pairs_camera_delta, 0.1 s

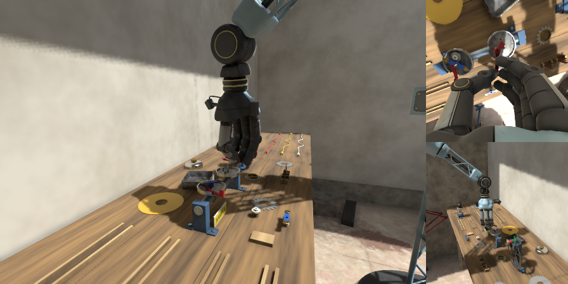R 67 39 575, 7 94 34, 71 -29 64, 0, tips 0 -11 175, 30 5 176, 0 13 178, -30 3 176. Camera 303, -3 -98 -21

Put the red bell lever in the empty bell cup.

position x=+0 y=+6 z=+1 grip=+1 thumb thumb_x=+0 thumb_y=+8 thumb_z=-4 index index_x=+0 index_y=+0 index_z=+0 middle middle_x=+0 middle_y=-11 middle_z=-4 ring ring_x=+0 ring_y=+0 ring_z=+0
